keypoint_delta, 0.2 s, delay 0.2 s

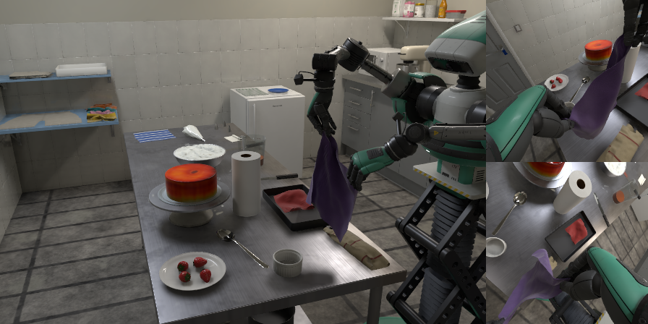R 256 372 1283, 36 85 -39, -41 52 75, 0, tips 14 41 124, 23 50 126, 4 48 126, -12 47 121, -28 49 109. L 317 464 1121, -10 91 40, 100 9 4, 0, tips 14 -40 125, 21 -49 125, 5 -48 126, -13 -47 122, -28 -49 109. Base. Camera 1594, 0 34 94, 100 1 0

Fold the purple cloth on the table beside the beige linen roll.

R507532518494482467497486465t503518493i497488495m500494497r500501501l500501500 L523485503469508470470504465t503480492i499511495m500505497r500500500l500499500
